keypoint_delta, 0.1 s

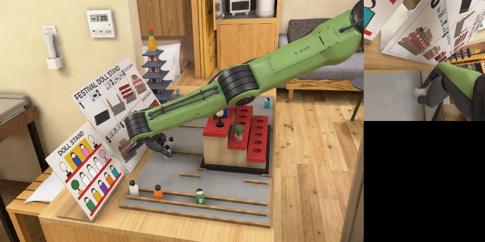R -94 557 901, 54 81 24, -41 0 91, 11, tips 15 28 124, 15 63 126, 6 44 69, -10 41 61. Base. Camera 592, -3 45 89, 100 7 0

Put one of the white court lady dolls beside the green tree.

R500494500495501510504501491t500505499i501495499m500500500r500500500 B500500500
